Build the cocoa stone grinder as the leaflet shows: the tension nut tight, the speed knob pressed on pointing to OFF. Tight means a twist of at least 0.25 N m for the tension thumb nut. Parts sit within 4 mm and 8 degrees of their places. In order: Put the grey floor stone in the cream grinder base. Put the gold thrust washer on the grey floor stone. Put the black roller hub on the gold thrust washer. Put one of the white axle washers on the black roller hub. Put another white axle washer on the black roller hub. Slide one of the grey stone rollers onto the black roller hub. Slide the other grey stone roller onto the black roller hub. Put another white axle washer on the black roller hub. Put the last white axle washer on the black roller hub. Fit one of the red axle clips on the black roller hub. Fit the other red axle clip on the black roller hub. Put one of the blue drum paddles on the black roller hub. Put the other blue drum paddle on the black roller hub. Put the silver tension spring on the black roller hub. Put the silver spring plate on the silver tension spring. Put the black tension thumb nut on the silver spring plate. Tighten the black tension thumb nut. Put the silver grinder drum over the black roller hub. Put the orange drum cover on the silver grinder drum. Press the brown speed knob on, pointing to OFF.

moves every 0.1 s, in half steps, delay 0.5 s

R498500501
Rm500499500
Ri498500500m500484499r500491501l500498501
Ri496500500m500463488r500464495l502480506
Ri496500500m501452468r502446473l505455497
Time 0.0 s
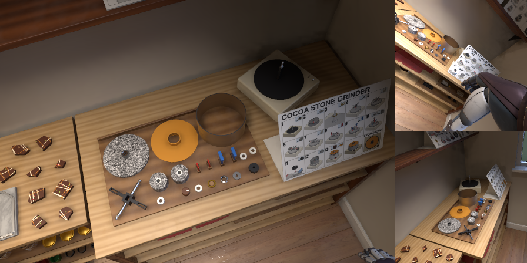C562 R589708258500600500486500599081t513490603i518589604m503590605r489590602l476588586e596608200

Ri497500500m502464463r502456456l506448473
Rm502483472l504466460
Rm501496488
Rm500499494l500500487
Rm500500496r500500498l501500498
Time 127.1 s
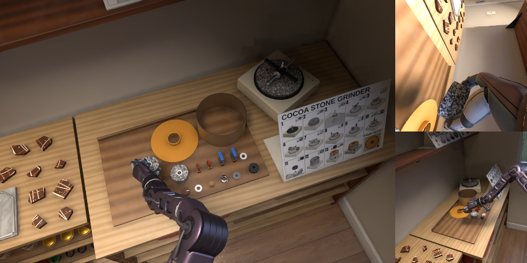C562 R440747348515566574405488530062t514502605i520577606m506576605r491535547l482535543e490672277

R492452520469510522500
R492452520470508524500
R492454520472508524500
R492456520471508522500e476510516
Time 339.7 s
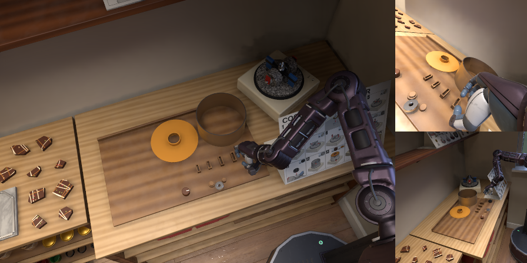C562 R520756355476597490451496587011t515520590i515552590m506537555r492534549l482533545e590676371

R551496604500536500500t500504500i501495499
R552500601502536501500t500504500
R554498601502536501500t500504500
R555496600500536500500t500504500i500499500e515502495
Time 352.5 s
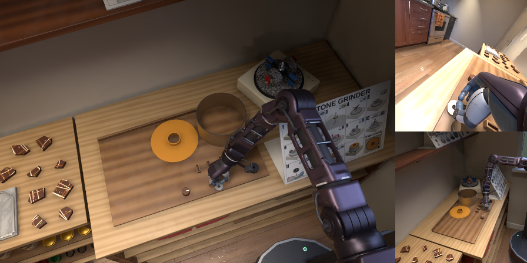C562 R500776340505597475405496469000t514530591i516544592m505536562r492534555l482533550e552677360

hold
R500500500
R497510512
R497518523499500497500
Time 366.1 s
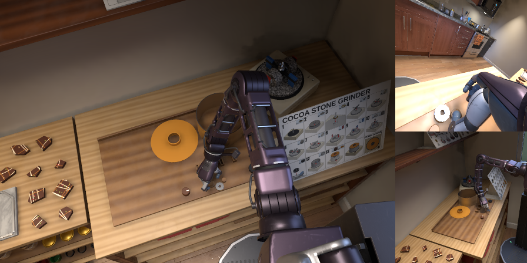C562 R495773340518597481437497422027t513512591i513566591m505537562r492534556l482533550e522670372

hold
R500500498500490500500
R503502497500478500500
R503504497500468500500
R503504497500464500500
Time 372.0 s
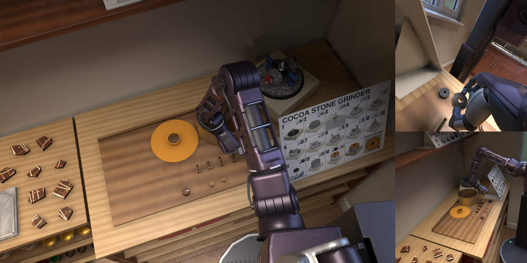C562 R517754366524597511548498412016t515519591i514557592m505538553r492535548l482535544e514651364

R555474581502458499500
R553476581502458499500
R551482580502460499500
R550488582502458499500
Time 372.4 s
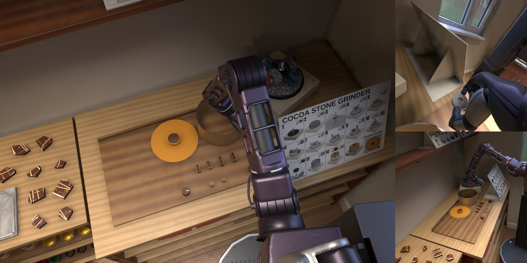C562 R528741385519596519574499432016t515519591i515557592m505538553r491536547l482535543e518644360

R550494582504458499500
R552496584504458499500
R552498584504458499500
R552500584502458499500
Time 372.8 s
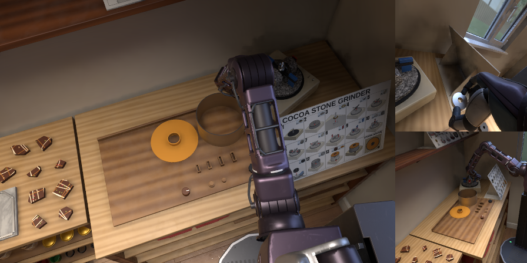C562 R539736403514596524590499456016t515519591i515557592m505538553r492536547l482535543e522642360

R552500582502458499500
R551500580502460499500
R543500568504464499500
R532502553504472499500
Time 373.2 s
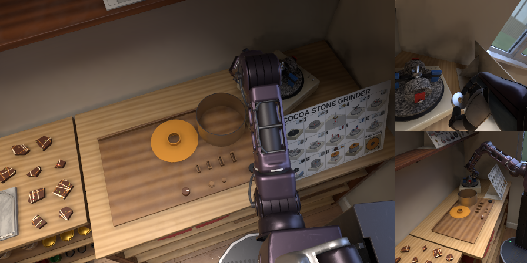C562 R548734418507596528598499480016t515519591i515557592m505538552r492536547l482535543e527645363

R517502531502482499500
hold
Rt500506497i501492497
Rt500503498i501494499
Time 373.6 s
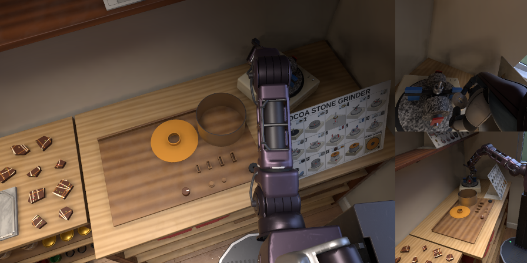C562 R560734437498596529599498512016t515519591i515557592m505538552r492536547l482535543e535652367

Ri500495499m500500501l500500501
Rt499502498r500500501
Ri500494497m500500502
R497498497
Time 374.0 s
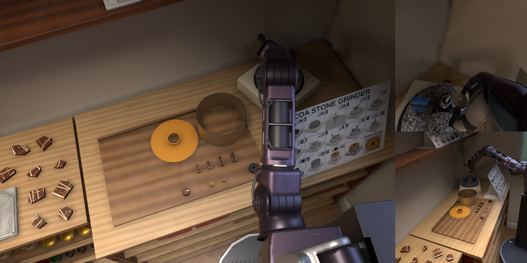C562 R564734445495595530597498525016t515519591i515557592m505538552r492536547l482535543e539656368

hold
hold
hold
R511498521
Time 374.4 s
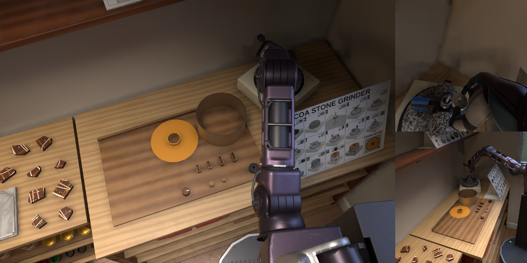C562 R564734445495595530597497525016t515519591i514558593m505538553r492536547l481535543e539656368

R523502541499502498500
R520520536
R508532518t500503498i501493498
R499524504t500504498m500500499
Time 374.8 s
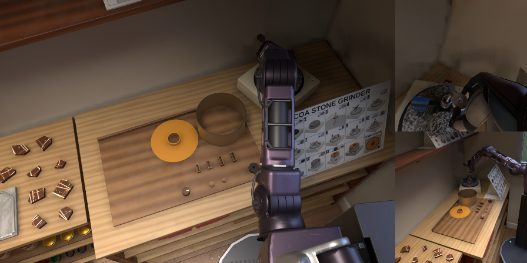C562 R564734445495595530597497525016t515519591i514557592m505538555r492536548l481535543e539656368

Rt500502499i501494499
R499498496
Ri501494498m500499501
hold
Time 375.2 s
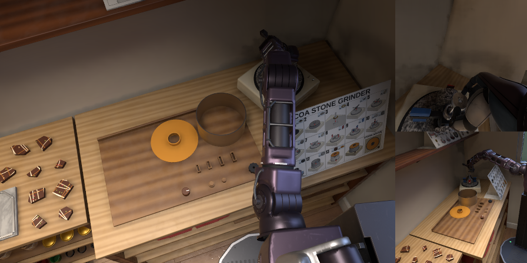C562 R568737452496596529597497524016t514519591i514557592m505538555r492536548l481535543e541664371

hold
hold
R497498495
hold
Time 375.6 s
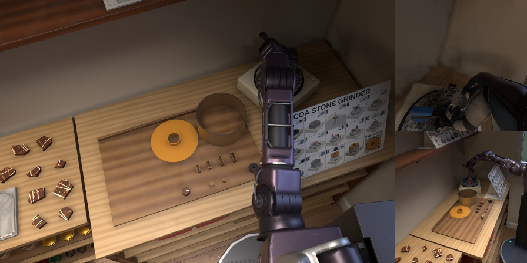C562 R568739452496595530597497524016t515519591i514558593m505538554r492536548l481535543e541668372

hold
R496496493498498500500
R494496492497498497500
hold
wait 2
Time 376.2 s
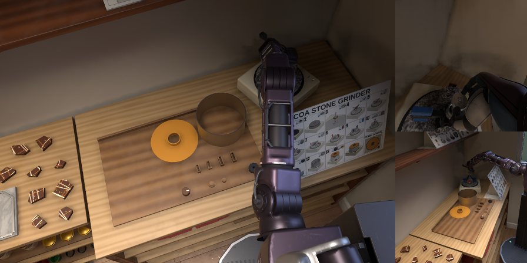C562 R568739452496595530597497524016t515519591i514557593m505537555r492536548l481535543e541668372

R497506495
R497514495
R497520495
R497520497
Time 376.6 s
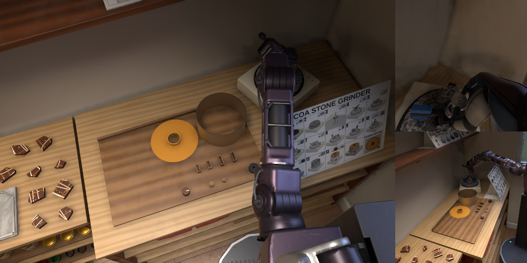C562 R567739452497596528597496525016t515519591i514557593m505537555r492536548l481535543e541668372

R497518497
R497514497
hold
R497500495500502500500
hold
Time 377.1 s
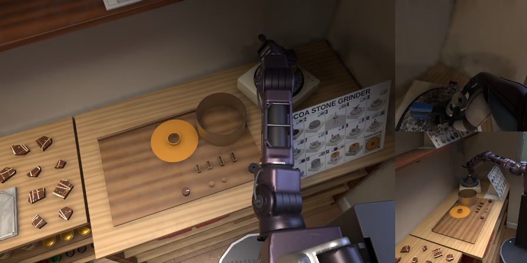C562 R567741452497596528597496525016t515519591i514557592m505537555r492536548l481535543e540669372

hold
Ri501496499r500500501
Rt500501500i500498500r500500501
Rt500499500i500501500r500500499
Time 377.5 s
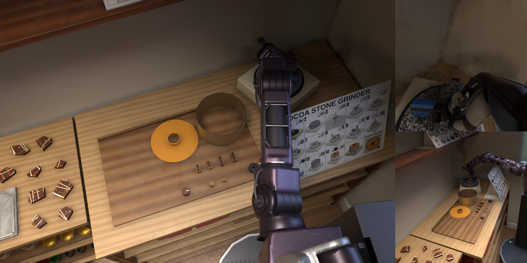C562 R567745452497596528597496525016t515519591i514557592m505537555r492536548l481535543e540672373

Rt500496500i500503499r500500499
Rt499494500i499505499
Rt499491500i499510499m500500503r500500502l500500501
Rt498496499i499507499m500500505r500500503l501498503
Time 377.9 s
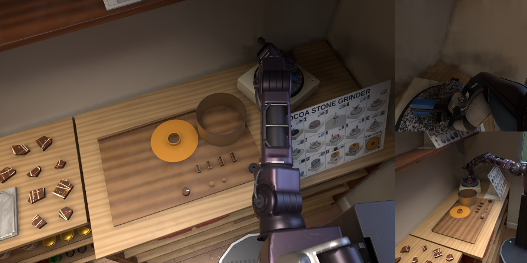C562 R567745452497596528597496524016t515519591i514558593m505537555r492536548l481535543e540672373

Rt499499499i500503499m500500505r500499503l500499503
Rm500500504r500497504l501498505
R497488497m500500503
R497476497r500499504
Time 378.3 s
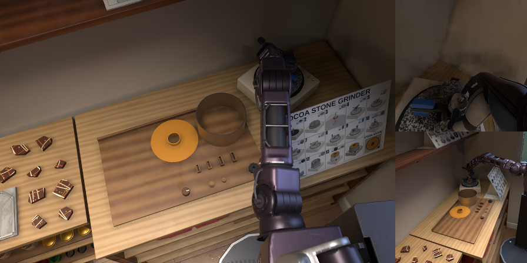C562 R567745452497596528597496524022t515514591i514562592m505537555r492536548l481535543e540672373

R497464495
R498460493l500500501
R498470493
R497486495
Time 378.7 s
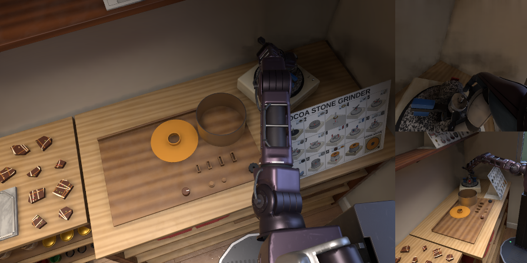C562 R567745452497596528597496524027t513512590i513567591m505537561r492534552l482533548e540672373

hold
hold
hold
Rt500500501i500501502m500500501
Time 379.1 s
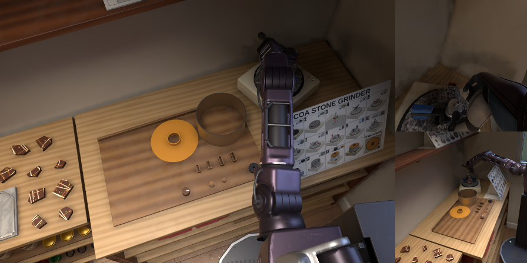C562 R567738452497596528597496524027t513512590i513567591m505537562r492534555l482533550e540668372

Rt502497507i500506508m500501510
Rt501490512i502514513m499512530
Rt499482512i504518511m499531540
Rt500481507i506514505m500549532
Rt500488502m501538515
Rt499495499i503502499m501524501
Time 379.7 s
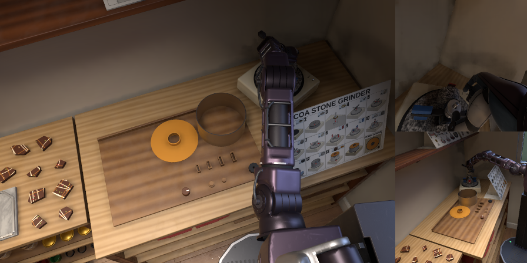C562 R567737452497596528597496524027t513512590i513567592m505537562r492534555l482533550e541666372

Rt499498500m501511499
hold
Rt499499500
hold
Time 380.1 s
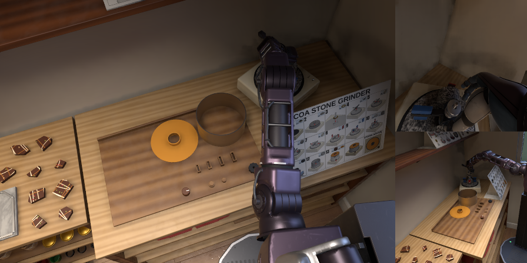C562 R567737452497596528597496524067t514495604i517587605m504564603r492534555l482533550e541666372

R494498484500504500500t500511501i501490500m500488500
R486498464498514501500t500513501
R477496443495526503500t500512501m500488500
R470496429495532503500i500499499m500495500
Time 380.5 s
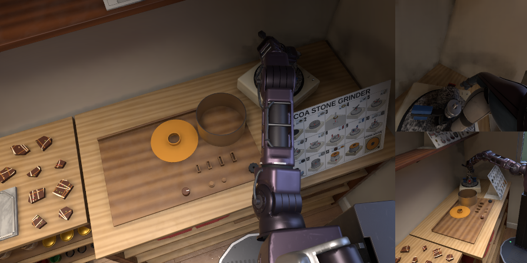C562 R567737451497596528597496524081t513490603i519586605m505588605r492534555l482533550e541666372

R467498422493536504500i500498500m500495500
R466500418493538504500t500494499m500498500
R468500420493538504500t500502500i499494500m500494499r500500499l500500499
R468502420493538504500t500501500i499500500m500499500r500501500l501500500
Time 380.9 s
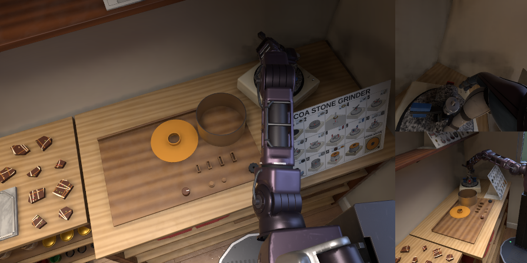C562 R566737449498596527598497520071t513496604i520577606m505581605r492534555l482533550e540664371

R470504421492538506500t500509500i500498500m500497500r500500499l500500499
R470508421492538506500t500513499i500497500m500496500r500500498l501500498
R469512423492538506500t500497500i500501500m500501500r500500501l500500501
R468518418492538506500t500497499i500502500m500503500l500500501
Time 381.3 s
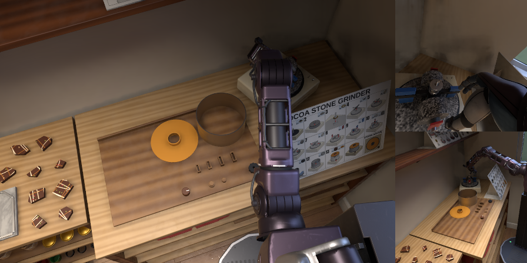C562 R561737436501597524600499500059t513503605i520575605m505575605r492534555l482533550e535655368

R469522416493538504500
R469526416493538504500
R469536416493538504500
R466544418494538507500
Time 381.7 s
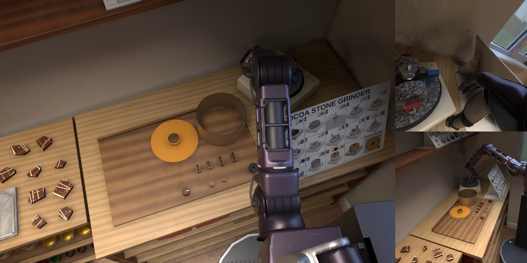C562 R554738418504598519595502470050t513508605i520571606m505571605r492534554l482533549e533650366

R466550420494538507500
R467550422492536506500
R468552420492536506500
R468554420493538504500
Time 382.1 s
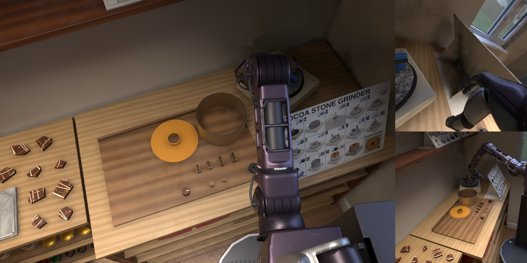C562 R549742404505599514586503449055t513505604i520573606m505573605r492534556l482533550e532648364

R470554421493538504500
R470552421492536506500
R473548426495532505500
R476540439495528503500
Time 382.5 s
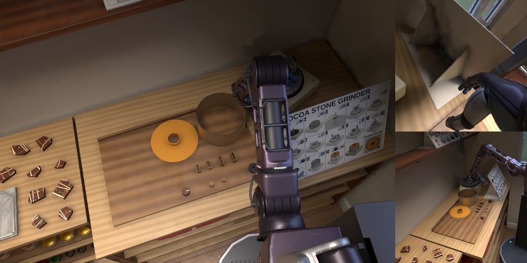C562 R542752385504600508567503426056t513505604i520573606m505574605r492534556l482533550e531650366

R483526459497520503500
R493510480
R498502493
hold
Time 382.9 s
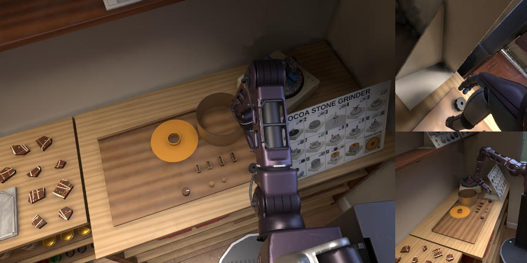C562 R537762371502600503548502412056t513505604i520573606m505574605r492534556l482533550e531657369

hold
hold
hold
R500500500
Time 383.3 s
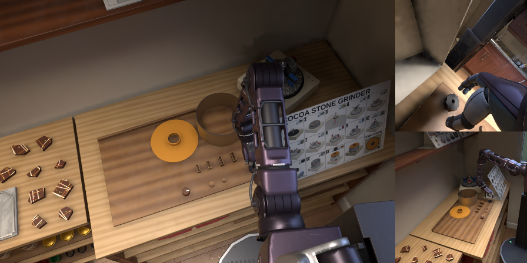C562 R533770360500600500533500405056t513505604i520573606m505574605r492534556l482533550e531661370

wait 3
R502524484
R503546472
R501550478
R500538490500502500500
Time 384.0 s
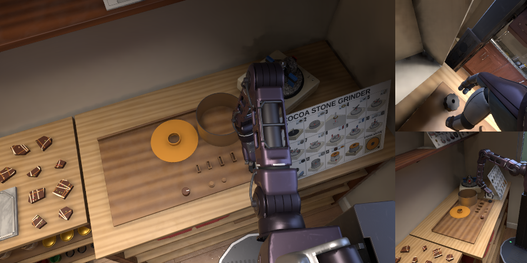C562 R533770360500600500533500405056t513505604i520573606m505574605r492534556l482533550e532661370

R501520496
hold
hold
hold
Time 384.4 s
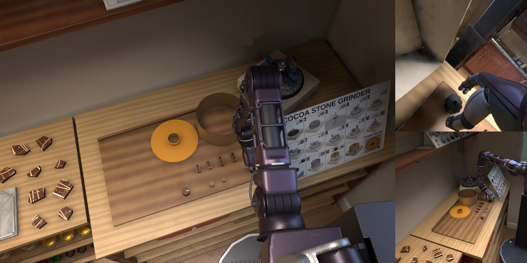C562 R534776357500600500533500405056t513505604i520573606m505574605r492534556l482533550e531665371

Rt500506500i500496500m500495500
hold
Rt500506500m500495500
Rt500505500i500496500m500495500
Rt500504500i500496500m500495500
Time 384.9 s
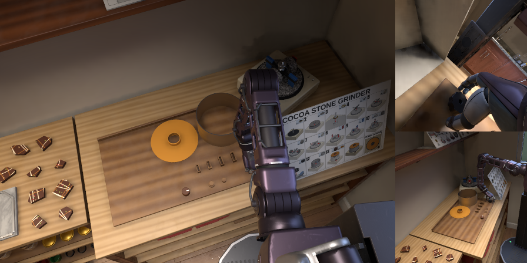C562 R534780357500600500532500405056t513505604i520573606m505574605r492534556l482533550e530670373

Rt500504500i500495500m500495500
Rt500504500i500495500m500495500
Rt500504500i500495500m500495500
Rt500499500i500494500m500500499
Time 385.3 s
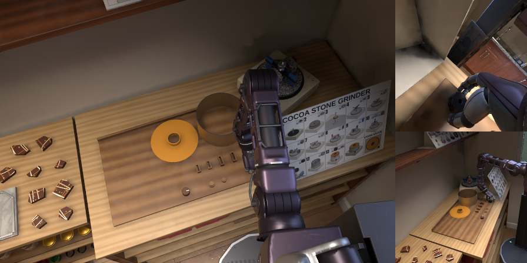C562 R534780357500600500532500405045t513511604i520570606m505569605r492534556l482533550e530670373

Ri500499500m500499500
Rt500509499i500496499m500496499r500500499l500500499
Rt501519496i499493498m500492498r500500497l501500498
Rt501518497
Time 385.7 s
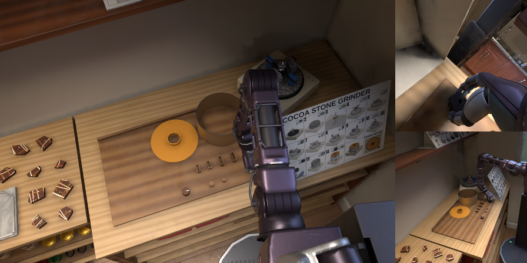C562 R534780357500600500532500405036t513515604i520564606m505564605r492534556l482533550e530670373

Ri499492499m500491498l501500498
Rr500500498l501500498
Rr500500498
R499490498r500500498l500500498
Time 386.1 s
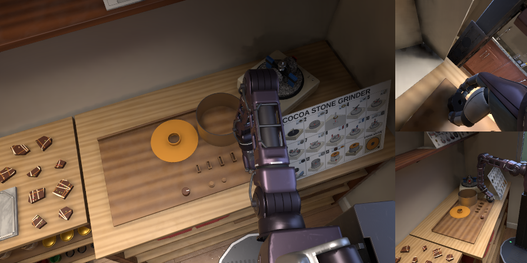C562 R534780357500600500532500405035t513515604i520561605m505562605r492534555l482533550e530670373

R499472498
R500456498r500500498l500500498
R502452499
R502462500e513468491
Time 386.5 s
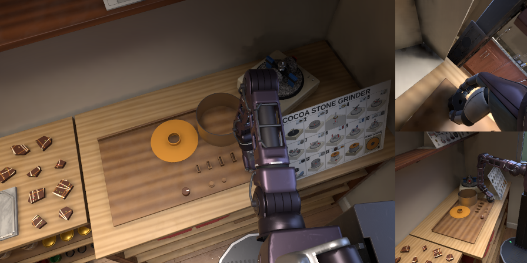C562 R534780357500600500532500405033t513516604i520561606m505562605r492534552l483533547e530670373

R500480500r500501498l500501499
R500494498
hold
R499500498
